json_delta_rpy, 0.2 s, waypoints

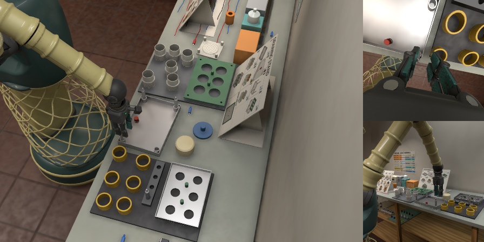R 683 -139 134, 1 0 -100, 25 -97 0, 30. Camera 1346 -692 1354, -33 48 -82, 83 56 -1

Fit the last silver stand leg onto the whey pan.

{"arm": {"position": {"x": 80.9, "y": -48.5, "z": 31.0}, "rotation": {"roll": 0.0, "pitch": 0.5, "yaw": 0.3}, "grip": 0.25}}
